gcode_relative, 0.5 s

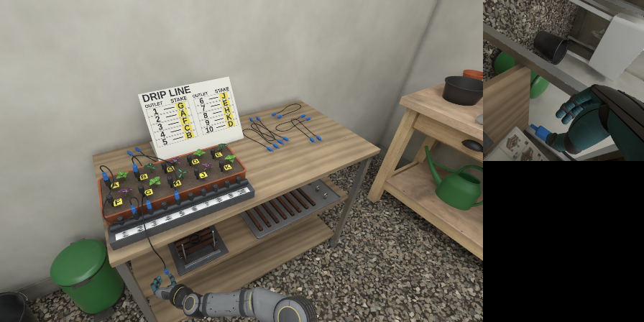R 605 175 618, 91 -14 -38, 10 99 -11, 25, tips 12 20 105, 18 58 106, 4 58 106. Base. Camera 73 107 1544, 71 -32 -63, -41 -91 0

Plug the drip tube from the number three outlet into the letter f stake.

G91 G1 X8.8 Y-12.5 Z-5.6 A2.7 B-4.3 C8.2 S24.6
